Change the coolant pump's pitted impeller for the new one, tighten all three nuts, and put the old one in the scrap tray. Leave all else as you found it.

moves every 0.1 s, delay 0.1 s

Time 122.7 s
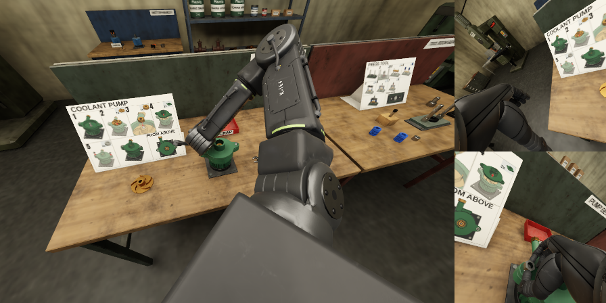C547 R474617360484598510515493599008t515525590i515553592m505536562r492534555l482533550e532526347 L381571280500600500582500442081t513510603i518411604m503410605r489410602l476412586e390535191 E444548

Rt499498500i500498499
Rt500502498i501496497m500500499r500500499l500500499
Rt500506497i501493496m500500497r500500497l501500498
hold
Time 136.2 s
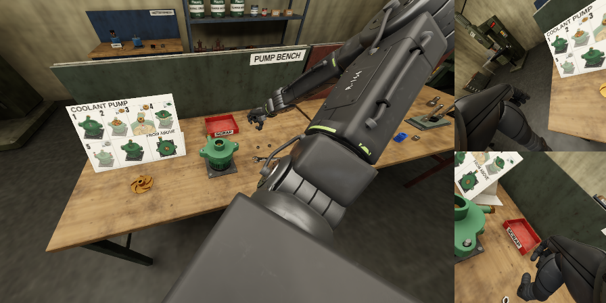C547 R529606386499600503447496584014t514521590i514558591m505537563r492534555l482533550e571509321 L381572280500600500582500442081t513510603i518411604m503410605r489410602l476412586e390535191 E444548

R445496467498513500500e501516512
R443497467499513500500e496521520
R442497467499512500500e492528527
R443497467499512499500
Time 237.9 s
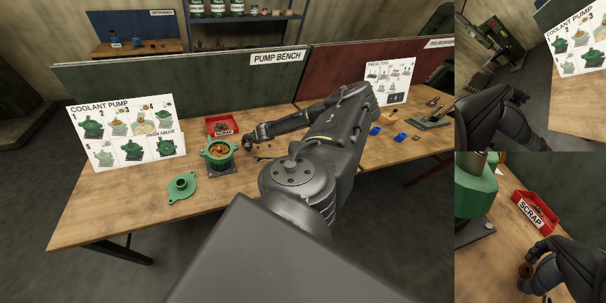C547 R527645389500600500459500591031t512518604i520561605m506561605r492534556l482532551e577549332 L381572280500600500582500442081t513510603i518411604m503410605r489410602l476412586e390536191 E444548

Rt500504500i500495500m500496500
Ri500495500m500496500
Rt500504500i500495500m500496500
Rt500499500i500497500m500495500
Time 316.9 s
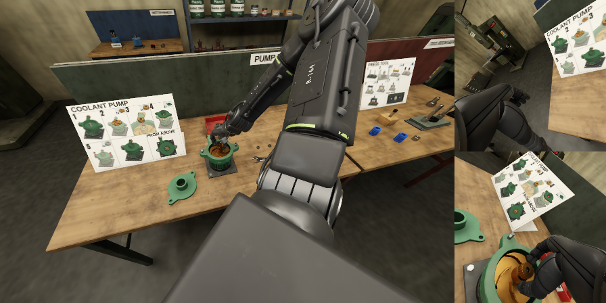C547 R492615365500600500425500567038t511513604i516563605m506563604r492534550l482533546e549509335 L381572280500600500582500442081t513510603i518411604m503410605r489410602l476412586e390535191 E444548

R500498499t501502501m500500501r500499503
R500493499i502500500r500499502l500500503
R499486497t500498500i502503500m499503500r500500502l500500501
R495480494500498500500t500491500i501509500m499509500l500500501
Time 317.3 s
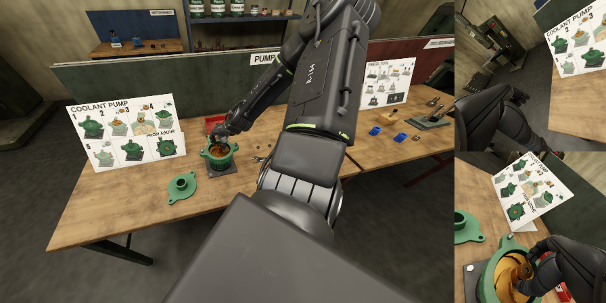C547 R491614365500600500425500566039t512514605i519565605m506565605r492533554l482533549e549509335 L381572280500600500582500442081t513510603i518411604m503410605r489410602l476412586e390535191 E444548

R488478488500497500500t500490500i500510500m500510500
R473484476500495500500
R459491466500494500500i500503500e462488500
R450498458500493500500e457495505
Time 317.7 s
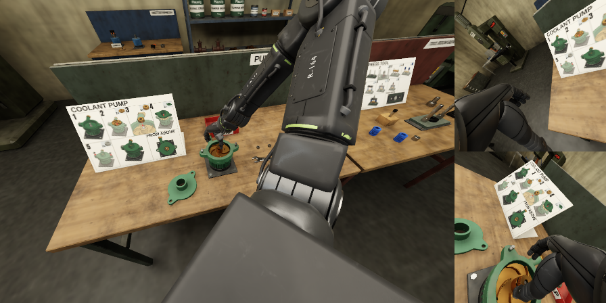C547 R486608360500600500423500564058t512504605i519575605m506575606r492533555l482532550e545503332 L381572280500600500582500442081t513510603i518411604m503410605r489410602l476412586e390535191 E444548

R447501455500492500500e459503509
R446504453500492501500e465513514
R448508454500492501500e468523520
R453521458500492501500e471541529
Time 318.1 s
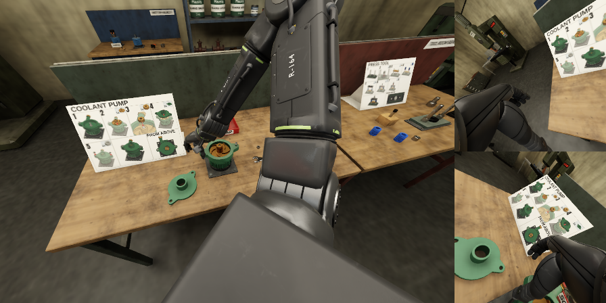C547 R465609344501600501417500556059t512503605i520575605m506575605r492533555l482532550e529504336 L381571280500600500582500442081t513510603i518411604m503410605r489410602l476412586e391535191 E444548

R460534464499491501500e469552531
R469548474499492501500e469559530
R478553482499493501500e471558524
R487547488500494501500e476549516
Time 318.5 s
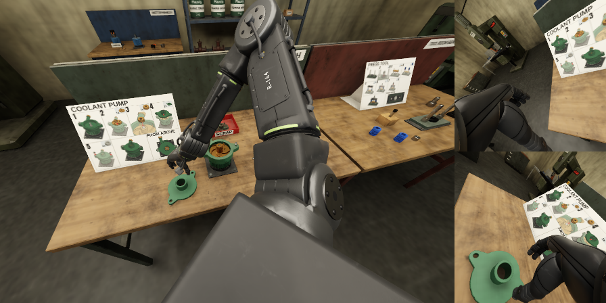C547 R453623334501600500412501548059t512503605i520575605m506575605r492533555l482532550e517521345 L381572280500600500582500442081t513510603i518411604m503410605r489410602l476412586e391535191 E444548

R493534493
R497519496500498502500
hold
hold
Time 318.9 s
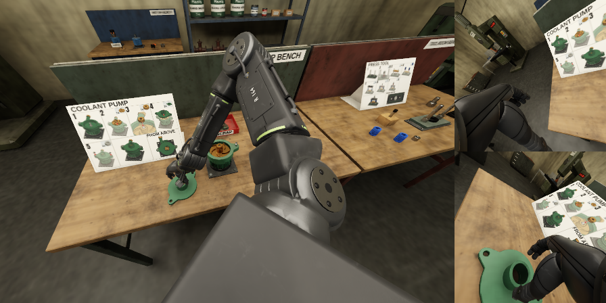C547 R451631332501600500410500544059t512503605i520575605m506575605r492533555l482532550e513529347 L381572280500600500582500442081t513510603i518411604m503410605r489410602l476412586e391535191 E444548

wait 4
R501500500
hold
hold
hold
R501505501
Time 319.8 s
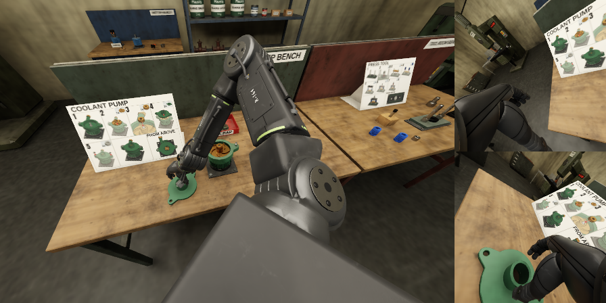C547 R451632333500600500410500544059t512503605i520575605m506575605r492533555l482532550e514531348 L381572280500600500582500442081t513510603i518411604m503410605r489410602l476412586e391535191 E444548

R501510502
R501516502
R501518501e482507498
R501518500e470499493
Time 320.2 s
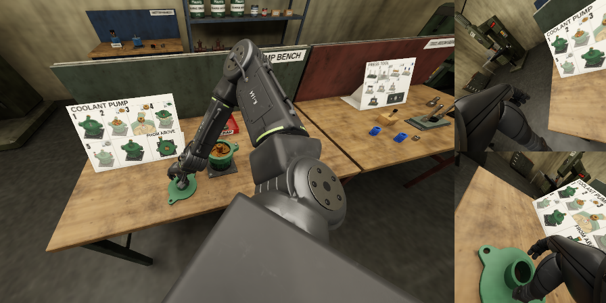C547 R451635333500600500410500544059t512503605i520575605m506575605r492533555l482532550e514533348 L381572280500600500582500442081t513510603i518411604m503410605r489410602l476412586e391535191 E444548

R500515500e464493489
R500509500e473494491
hold
hold
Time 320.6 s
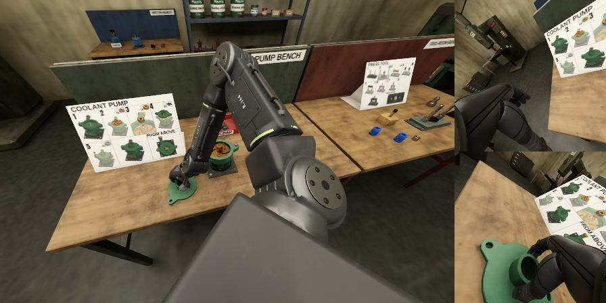C547 R451641334500600500410500544059t512503605i520575605m506575605r492533555l482532550e504533346 L381572280500600500582500442081t513510603i518411604m503410605r489410602l476412586e391535191 E444548

Rt500502500i500497500m500497500
Rt500504500i500495500m500495500
hold
Rt500504500i500495500m500495500
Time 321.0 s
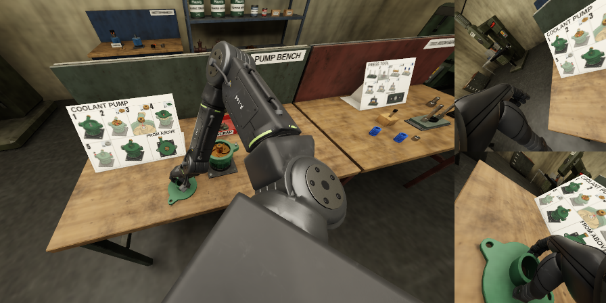C547 R451641334500600500410500544054t512506605i520572605m506572605r492533555l482532550e503532346 L381572280500600500582500442081t513510603i518411604m503410605r489410602l476412586e391535191 E444548

Rt500504500i500495500m500495500
Rt500504500i500495500m500495500
Rt500499500i500495500m500495500
Ri500495500m500494500
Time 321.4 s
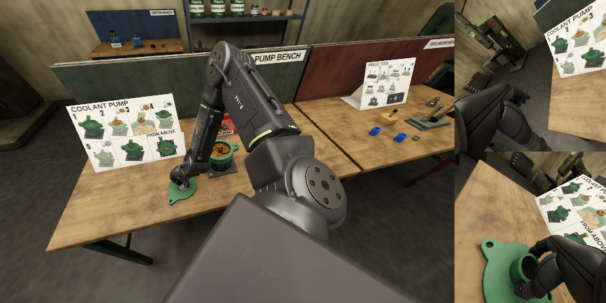C547 R451641334500600500410500544045t512508605i520566605m506565606r492533555l482532550e503532346 L381572280500600500582500442081t513510603i518411604m503410605r489410602l476412586e391535191 E444548

Ri501500500m500494500
R501500499t500501500i500499500m500499500
Rt501518498i499492498m499493497r500500499l500501499
Rt503534492i498484496m499485494r500500498l500500498
Rt504543486i498478494m499479491r500500497l501500498
Rt504541486l501500498
Rt505542485i498476493m500478491r500500498l501501498
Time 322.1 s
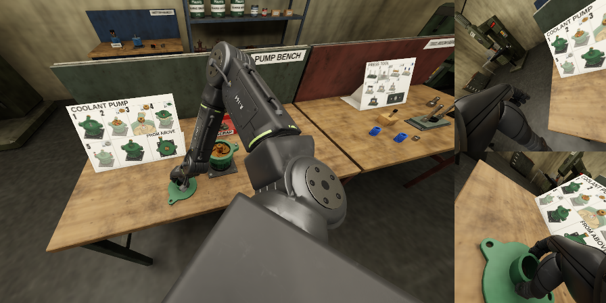C547 R452641334500600500410500544040t512511604i520564605m505562605r492533552l483533547e503533346 L381572280500600500582500442081t513510603i518411604m503410605r489410602l476412586e391535191 E444548

Rr500500498l500500498
Rr500500498l500500498
R500497498
R500494498r500500498l500500498e503498500
R500488498e508495501
R500483498e511491501
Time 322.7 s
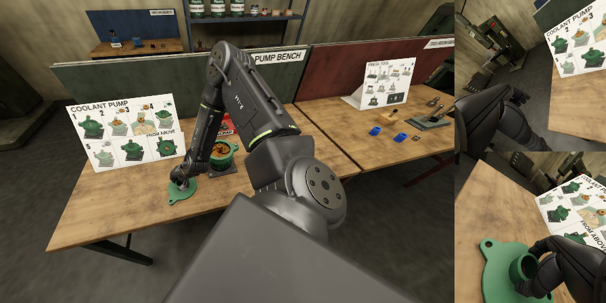C547 R452641334500600500410500545040t513510605i521563605m506562605r492533550l482533545e503532345 L381572280500600500582500442081t513510603i518411604m503410605r489410602l476412586e391535191 E444548

R500482498r499501499l500501499e511490501
R500485498e508492500
R500486499e506495499
R500490499e503497499
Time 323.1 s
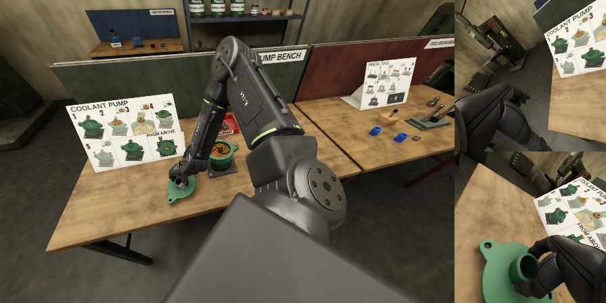C547 R452637333500600500410500544040t513510605i521563605m507562605r492534548l482534544e507530346 L381572280500600500582500442081t513510603i518411604m503410605r489410602l476412586e391535191 E444548

Rt504543484r500501499l500501499e501498499
hold
hold
hold
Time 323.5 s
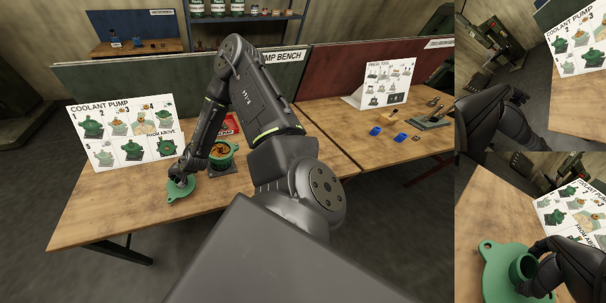C548 R451635333500600500410500544040t512510605i521563605m507562605r491535547l482535543e508530346 L381572280500600500582500442081t513510603i518411604m503410605r489410602l476412586e391535191 E444548

hold
R501488499500502500500e504496499
R501479499500505500500e508491498
R501464499500509500500t506543484m498478492r500501500e515482496
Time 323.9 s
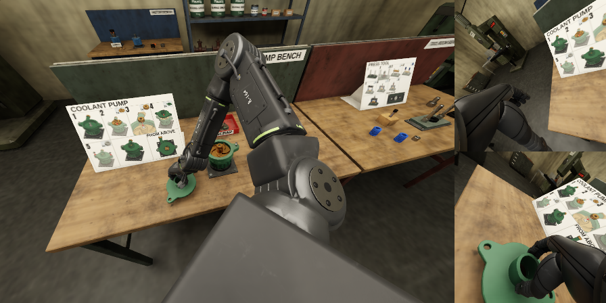C548 R452633333500600500411500547040t512510605i521563605m507562605r491535547l482535543e510529346 L381572280500600500582500442081t513510603i518411604m503410605r489410602l476412586e391535190 E444548

R500451498500513500500e518474493
R501441498499517500500e524470491
R505436500499519500500e531470491
R515438507499521500500e541476491
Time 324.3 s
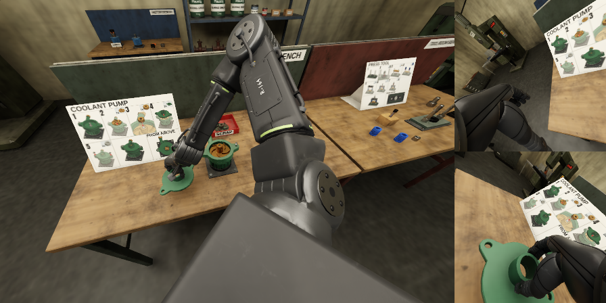C548 R452619334500600500419500559040t513510605i521563605m506561606r492536547l482535543e516522345 L381572280500600500582500442081t513510603i518411604m503410605r489410602l476412586e391535191 E444548

R526445517499523500500e548481491
R538461527499523500500e553491492
R546477534499522501500e556502494
R551489537500521500500e557510493
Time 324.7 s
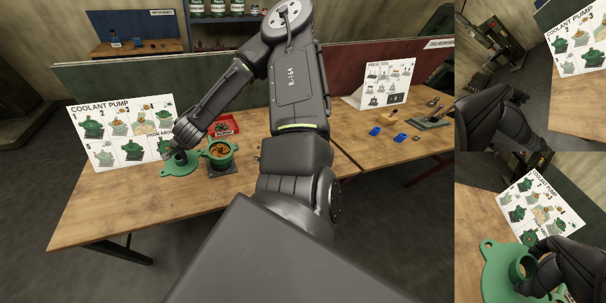C547 R460603340499600499437500578040t513510605i521563605m506561606r492536547l482535543e532516342 L381572280500600500582500442081t513510603i518411604m503410605r489410602l476412586e391535191 E444548

R553495538500520500500e555513490
R552497537500519500500e548509486
R551497536500519500500e539497482
R550496535500519500500e528489480
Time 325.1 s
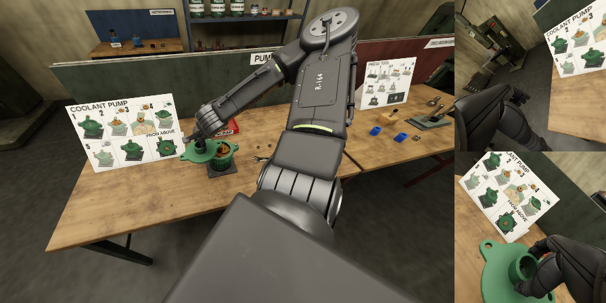C548 R477602353498600498457500590040t513510605i521563605m505561606r492536547l482535543e552519339 L381572280500600500582500442081t513510603i518411604m503410605r489410602l476412586e390535190 E444548

R547497532500518500500e519485481
R536501524500515500500e511493489
R523505514501511500500e504501497
R511504506e500505502
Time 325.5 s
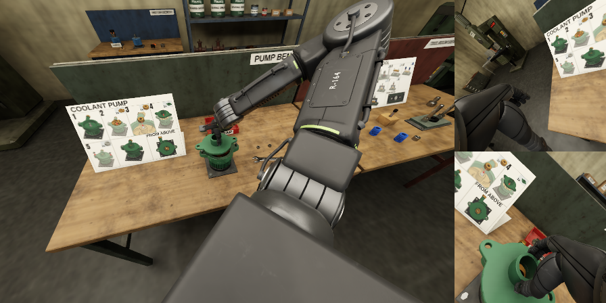C548 R491604363497600498475501597040t513510605i521563605m505561606r492536547l482535543e561516333 L381572280500600500582500442081t513510603i518411604m503410605r489410602l476412586e390535191 E444548

Re498503502
hold
R501496498
hold
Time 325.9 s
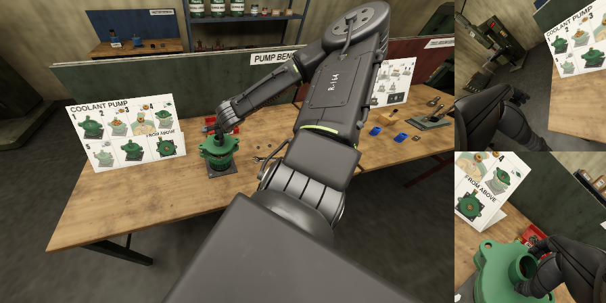C548 R493605365497600499478500598040t513510605i521563605m505561606r492536547l482535543e561517334 L381572280500600500582500442081t513510603i518411604m503410605r489410602l476412586e390535190 E444548

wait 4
R500495497
hold
hold
hold
R501499499500498501500
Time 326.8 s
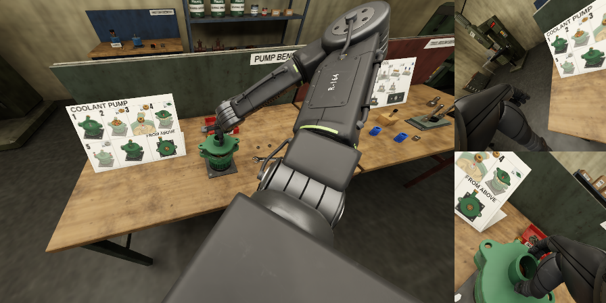C548 R493605364497600499478500598040t513510605i521563605m505561606r492536547l482535543e561517334 L381572280500600500582500442081t513510603i518411604m503410605r489410602l476412586e390535190 E444548

R501502500499496502500
R501505500
R501506500
R501506499t503543484m499480492
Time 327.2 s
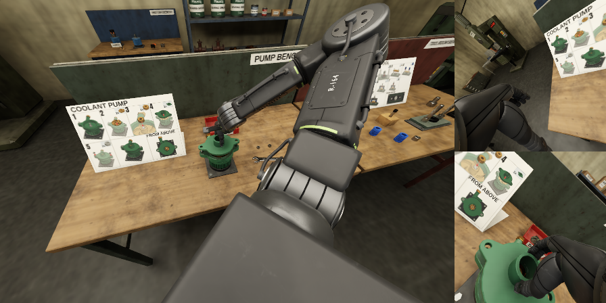C548 R493607365496600498475501597040t513510605i521563605m505561606r492536547l482535543e562518334 L381572280500600500582500442081t513510603i518411604m503410605r489410602l476412586e390535190 E444548

R500505499
R500502498
hold
hold
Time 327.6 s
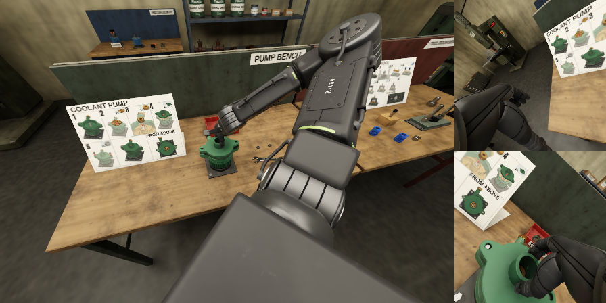C548 R493610365496600498475501597040t512510605i521563605m505561606r492536547l482535543e562521335 L381572280500600500582500442081t513510603i518411604m503410605r489410602l476412586e390535190 E444548

hold
R501499499
R501502499
R502504499
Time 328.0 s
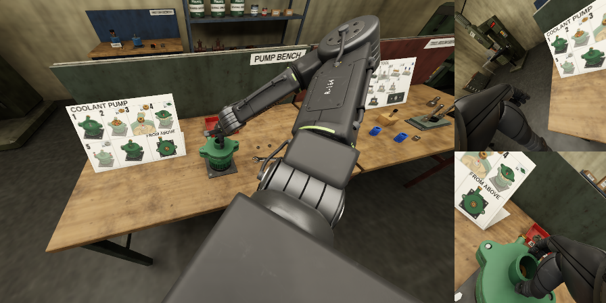C548 R493611365495600498475501597040t512510605i521563605m505561606r492536547l482535543e562522336 L381572280500600500582500442081t513510603i518411604m503410605r489410602l476412586e390535191 E444548

R502504499
R502502499
hold
hold
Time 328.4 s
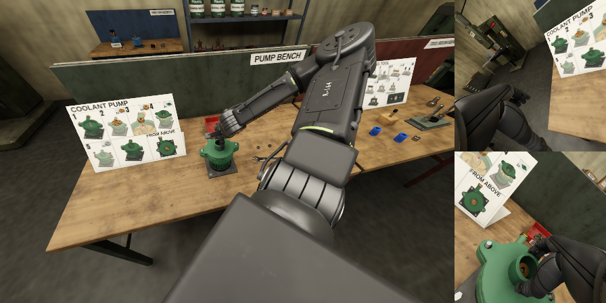C547 R493613366495600498475501597039t513510605i521563605m505561606r492536547l482535543e563524337 L381572280500600500582500442081t513510603i518411604m503410605r489410602l476412586e391535191 E444548

R501497499500499500500
hold
hold
hold
R501500499t501523496i498488498m500489497
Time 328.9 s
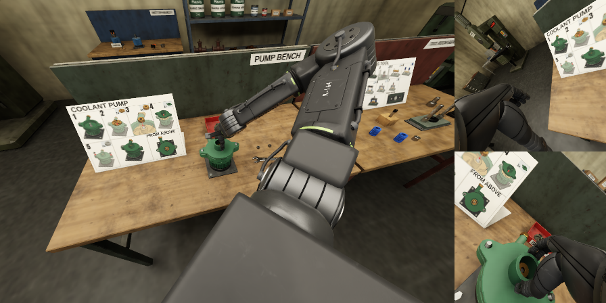C547 R493613366495600498474501597039t513510605i521563605m505561606r492536547l482535543e562524337 L381572280500600500582500442081t513510603i518411604m503410605r489410602l476412586e390535191 E444548

R501500499501501500500t499500500i500499500m500499500
Rt500499500i500501500m500501500
R501500499500501500500t500499500i500502500m500502500
Rt500499500i500502500m500502500
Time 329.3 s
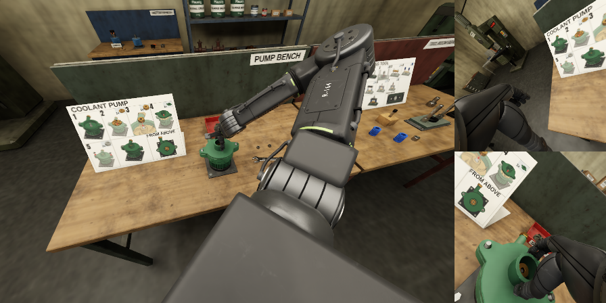C547 R493613366495600499475500597044t513507605i521565605m505562606r492536547l482535543e563525337 L381572280500600500582500442081t513510603i518411604m503410605r489410602l476412586e390535191 E444548

Rt500499500i500503500m500503500
Rt500495499i500508500m500508500r500500501l500499503
Rt500493499i499513500m500513499r500498505
Rt500495500i499510500r500499504l500498505
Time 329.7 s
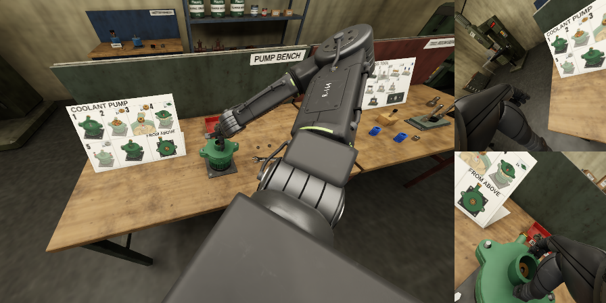C547 R493614366495600498475500597052t513504604i521570605m505568606r492536548l482534544e562525337 L381572280500600500582500442081t513510603i518411604m503410605r489410602l476412586e390535191 E444548

Rt500498500i499504500l500499503
R501497498t500501500r500500502l500500503e497496499
R500492498
R500486498t500501500i500499500r500500502
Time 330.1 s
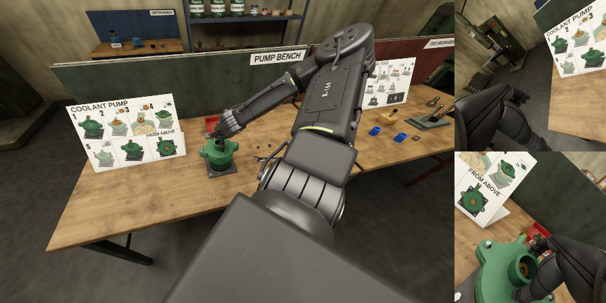C547 R493613366495600498475500597063t513501604i520577605m505577605r492534552l481533548e562524337 L381572280500600500582500442081t513510603i518411604m503410605r489410602l476412586e390535191 E444548

R500480498r500500502l501500501
R503478500500499500500
R509478504501496500500
R520481509501493500500r500500501
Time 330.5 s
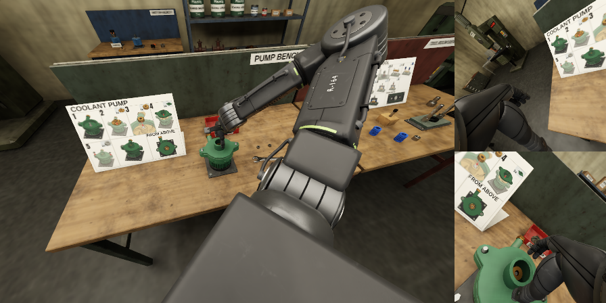C547 R494607366495600498475500597062t513502604i520577605m505577605r492534554l482533549e562518334 L381571280500600500582500442081t513510603i518411604m503410605r489410602l476412586e390535191 E444548

R535487517501490500500l500499501
R548492523502488500500m501500500
R556497527502487499500
R558499528502487499500
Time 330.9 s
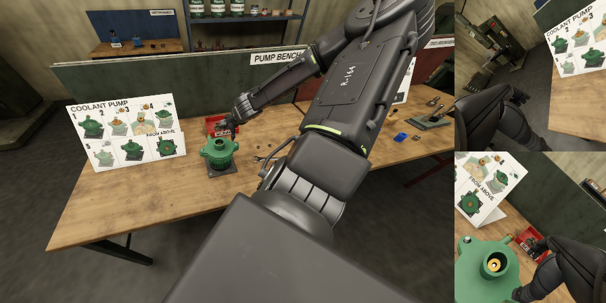C547 R505603372495600500463499593062t513502604i520577605m505577605r492534555l482533550e565509326 L381571280500600500582500442081t513510603i518411604m503410605r489410602l476412586e390535191 E444548

R558500530502487499500
R556502530502486499500
R554509528502485500500
R549520524502484500500
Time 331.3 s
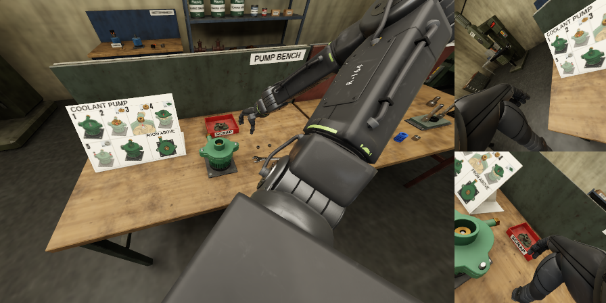C547 R524604383496600501449497586062t513502604i520577605m506577605r492534555l482532550e568506321 L381571280500600500582500442081t513510603i518411604m503410605r489410602l476412586e390535191 E444548

R540535519503484500500
R531547514503485500500
R523556510503485499500
R517560507502486499500
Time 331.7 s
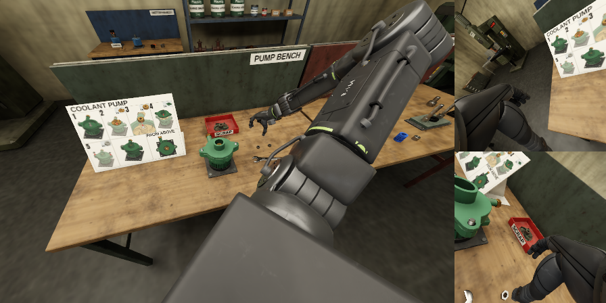C547 R538616389495600502434495575062t513502604i520577605m506577605r492534555l482532550e573517324 L381571280500600500582500442081t513510603i518411604m503410605r489410602l476412586e390535191 E444548

R513560505502487499500
R510553504502488500500
R508541502502491500500
R505527501502494500500
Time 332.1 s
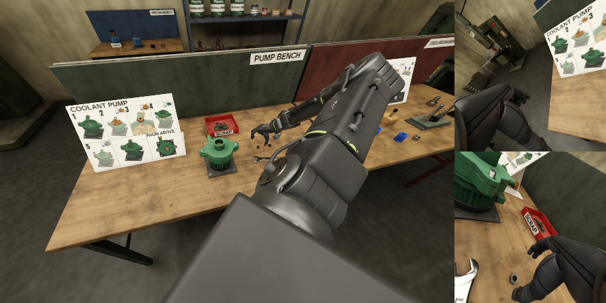C547 R542635392495600503423494563062t513502604i520577605m506577605r492534555l482532550e576535330 L381571280500600500582500442081t513510603i518411604m503410605r489410602l476412586e390535191 E444548

R503514500
hold
hold
hold
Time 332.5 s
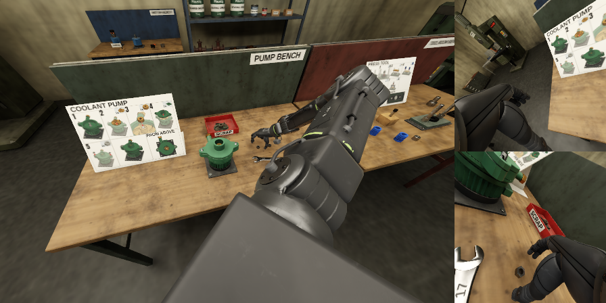C547 R543641392494600505421493560062t513502604i520577605m506577605r492534555l482532550e575541333 L381571280500600500582500442081t513510603i518411604m503410605r489410602l476412586e390535191 E444548

hold
Rt500499500i499501500m499497500
Rt500496500i497505500m499485495
Rt500491500i495509499m499466479
Rt500489499i494510498m500465464
Ri498508499m499477464
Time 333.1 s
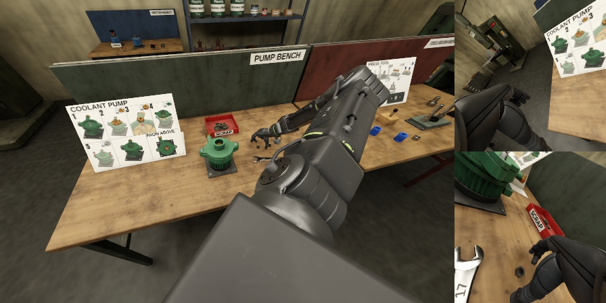C547 R543641392495600505421493560059t513496604i517583605m506551593r492534555l482532550e575541333 L381571280500600500582500442081t513510603i518411604m503410605r489410602l476412586e390535191 E444548

Rt500496499i498505499m500493480
Ri498501500m501498492
Rm501499497
Rt500505501i499498500
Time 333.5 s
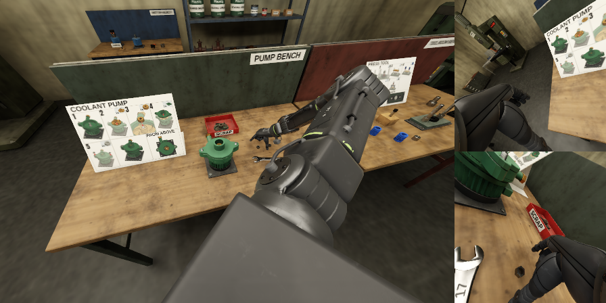C547 R543641392495600505421493560061t512490603i514589604m505537564r492534555l482532550e575541333 L381571280500600500582500442081t513510603i518411604m503410605r489410602l476412586e390535191 E444548

R500500499t500509499i499493501
R500502499t500513495i500489496
R500503499500501500500t500513488i500485489
R501504499t500511488i500487487
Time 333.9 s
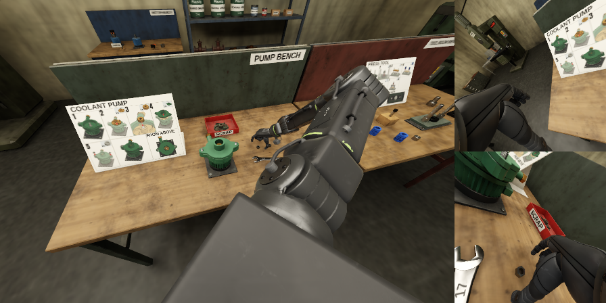C547 R543641392495600504421493561040t513504599i513575601m506536563r492534555l482532550e575542333 L381571280500600500582500442081t513510603i518411604m503410605r489410602l476412586e390535191 E444548

R501503499500502500500t501511492i501490491
R501503499500502500500t501511496i501490496
R500504499500502500500t501510498i501490499
R499504500t500504499i500495500
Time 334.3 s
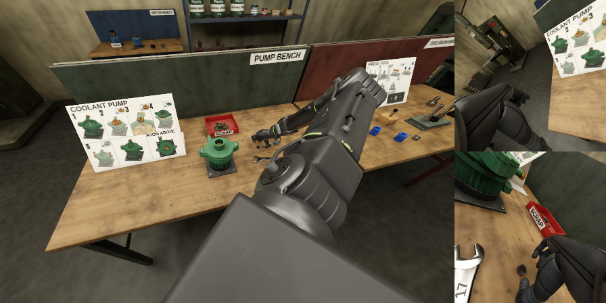C547 R543643392495600504422493562022t514515591i514564591m506536563r492534555l482532550e575543333 L381571280500600500582500442081t513510603i518411604m503410605r489410602l476412586e390535191 E444548

R499504500500502500500i500496500
R499504499i500498500
R500504499t500501500
R500505499501501500500
